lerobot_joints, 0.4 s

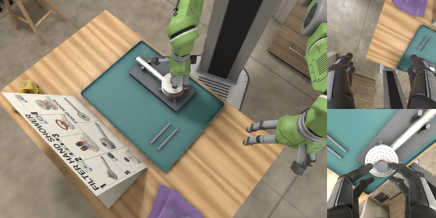R joints -9 -35 88 53 130 134 -66, 442 -138 111, 0 0 -100, -90 -43 -1, 37, tips 18 -27 147, 18 27 147, -18 26 147, -18 -26 146. L joints -1 36 60 22 108 161 -161, 632 189 294, 0 0 -100, 0 -100 0, 126, tips 18 74 147, 18 -74 147, -18 -74 147, -18 74 147. Torso joints 795. Base. Camera 869 -19 887, -35 -15 -92, -37 93 -1
{"right_j1.pos": -9.4, "right_j2.pos": -35.2, "right_j3.pos": 88.5, "right_j4.pos": 53.0, "right_j5.pos": 130.2, "right_j6.pos": 134.3, "right_j7.pos": -66.0, "right_grip.pos": 29, "right_thumb_x.pos": 18.2, "right_thumb_y.pos": -26.6, "right_thumb_z.pos": 146.8, "right_index_x.pos": 18.4, "right_index_y.pos": 26.6, "right_index_z.pos": 146.9, "right_middle_x.pos": -18.4, "right_middle_y.pos": 26.3, "right_middle_z.pos": 146.6, "right_ring_x.pos": -18.4, "right_ring_y.pos": -26.1, "right_ring_z.pos": 146.3, "left_j1.pos": -1.0, "left_j2.pos": 35.9, "left_j3.pos": 60.0, "left_j4.pos": 21.6, "left_j5.pos": 108.0, "left_j6.pos": 161.5, "left_j7.pos": -161.0, "left_grip.pos": 100, "left_thumb_x.pos": 18.4, "left_thumb_y.pos": 74.0, "left_thumb_z.pos": 146.6, "left_index_x.pos": 18.4, "left_index_y.pos": -74.1, "left_index_z.pos": 146.5, "left_middle_x.pos": -18.4, "left_middle_y.pos": -74.1, "left_middle_z.pos": 146.5, "left_ring_x.pos": -18.4, "left_ring_y.pos": 74.1, "left_ring_z.pos": 146.5, "t1.pos": 795.5, "forward.pos": 0.0, "left.pos": 0.0, "turn_left.pos": 0.0}

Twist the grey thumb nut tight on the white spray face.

{"right_j1.pos": -7.6, "right_j2.pos": -42.4, "right_j3.pos": 96.9, "right_j4.pos": 48.6, "right_j5.pos": 133.6, "right_j6.pos": 128.9, "right_j7.pos": -118.5, "right_grip.pos": 30, "right_thumb_x.pos": 18.2, "right_thumb_y.pos": -26.5, "right_thumb_z.pos": 146.8, "right_index_x.pos": 18.4, "right_index_y.pos": 26.5, "right_index_z.pos": 146.8, "right_middle_x.pos": -18.4, "right_middle_y.pos": 26.0, "right_middle_z.pos": 146.6, "right_ring_x.pos": -18.4, "right_ring_y.pos": -25.9, "right_ring_z.pos": 146.3, "left_j1.pos": -1.0, "left_j2.pos": 36.0, "left_j3.pos": 59.9, "left_j4.pos": 21.6, "left_j5.pos": 108.1, "left_j6.pos": 161.4, "left_j7.pos": -160.9, "left_grip.pos": 100, "left_thumb_x.pos": 18.4, "left_thumb_y.pos": 74.0, "left_thumb_z.pos": 146.6, "left_index_x.pos": 18.4, "left_index_y.pos": -74.1, "left_index_z.pos": 146.5, "left_middle_x.pos": -18.4, "left_middle_y.pos": -74.1, "left_middle_z.pos": 146.5, "left_ring_x.pos": -18.4, "left_ring_y.pos": 74.1, "left_ring_z.pos": 146.5, "t1.pos": 795.5, "forward.pos": 0.0, "left.pos": 0.1, "turn_left.pos": 0.0}
